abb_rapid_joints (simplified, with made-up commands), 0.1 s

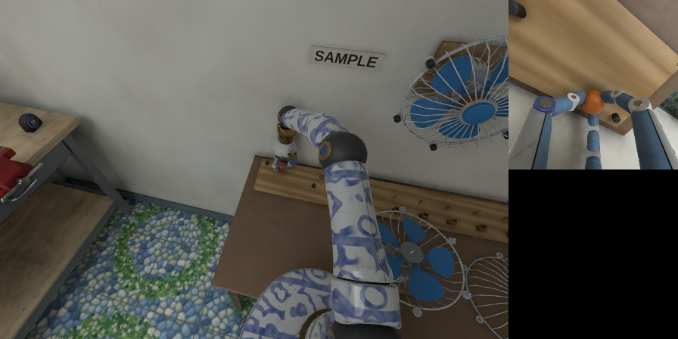R joints -9 68 22 55 -24 60 -61, 646 197 800, 0 0 -100, -2 100 0, 26, tips 0 -21 146, 18 10 146, -18 11 146. Torso joints 529. Base. Camera 14 169 1547, 61 14 -78, 23 -97 0
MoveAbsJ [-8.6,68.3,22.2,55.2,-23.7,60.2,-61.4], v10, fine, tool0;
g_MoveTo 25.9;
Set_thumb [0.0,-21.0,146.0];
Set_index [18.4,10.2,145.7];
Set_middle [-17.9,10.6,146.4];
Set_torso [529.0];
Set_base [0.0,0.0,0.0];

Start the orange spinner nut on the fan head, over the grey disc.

MoveAbsJ [-3.2,60.0,22.6,71.4,-24.5,53.3,-63.8], v800, fine, tool0;
g_MoveTo 11.0;
Set_thumb [0.0,-1.2,135.9];
Set_index [-6.5,-3.0,130.7];
Set_middle [7.3,-5.1,129.4];
Set_base [0.0,0.1,0.0];
